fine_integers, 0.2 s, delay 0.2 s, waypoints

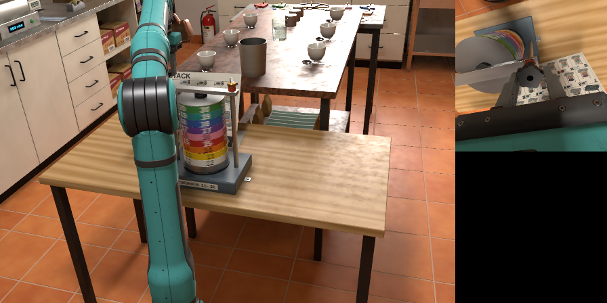R 476 438 376, 0 0 -100, -41 91 0, 41. Base. Camera -422 -680 876, 62 61 -49, 67 -74 -6
47585,43802,37600,6505,-30707,-5,4124,0,0,0

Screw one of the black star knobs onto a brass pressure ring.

47867,43788,37600,-9883,-29800,-1,3153,-3,-25,-11
